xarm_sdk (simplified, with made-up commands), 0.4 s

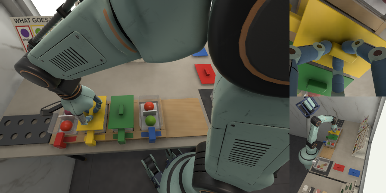R 320 252 90, 6 -2 -100, 90 -42 6, 16, tips 0 -18 145, 13 8 146, -12 7 146. Base. Head -29 57. Camera 39 177 528, 47 -26 -84, -48 -88 0
arm.set_servo_cartesian([319.8, 251.8, 90.2, 176.6, -0.2, 65.0])
arm.set_gripper_position(93)
arm.move_thumb(0.0, -18.2, 144.5)
arm.move_index(13.1, 7.8, 145.9)
arm.move_middle(-11.8, 7.2, 145.9)
base.move(0.0, 0.0, 0.0)
head.move(-28.7, 57.4)

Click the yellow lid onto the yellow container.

arm.set_servo_cartesian([320.4, 252.2, 93.2, 176.6, -0.2, 65.0])
arm.set_gripper_position(73)
arm.move_thumb(0.0, -2.2, 136.5)
arm.move_index(-16.9, -6.2, 123.9)
arm.move_middle(17.2, -3.8, 125.9)
base.move(0.1, 0.0, 0.0)
